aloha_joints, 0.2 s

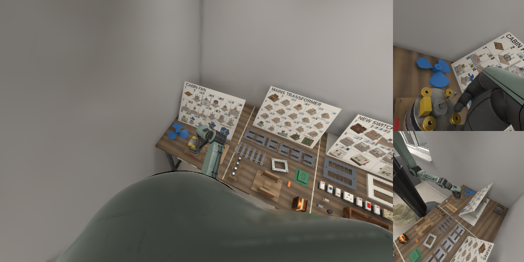R joints 33 6 87 27 -62 -46, 567 -199 106, 6 0 -100, 99 11 6, 13, tips 18 33 148, 21 77 150, 8 52 84, -14 50 74. Torso joints 834. Base. Head -17 57. Camera 96 -20 1001, 52 -16 -84, -30 -95 0
[0.579, 0.108, 1.511, 0.478, -1.089, -0.799, 0.11, 0.018, 0.033, 0.148, 0.021, 0.077, 0.150, 0.008, 0.052, 0.084, -0.014, 0.050, 0.074, 0.834, 0.000, 0.000, 0.000, -0.302, 1.001]

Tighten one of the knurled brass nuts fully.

[0.587, 0.121, 1.493, 0.506, -1.113, -0.858, 0.08, 0.019, 0.036, 0.148, 0.020, 0.073, 0.150, 0.007, 0.052, 0.090, -0.014, 0.049, 0.080, 0.834, 0.000, 0.000, 0.000, -0.303, 1.000]
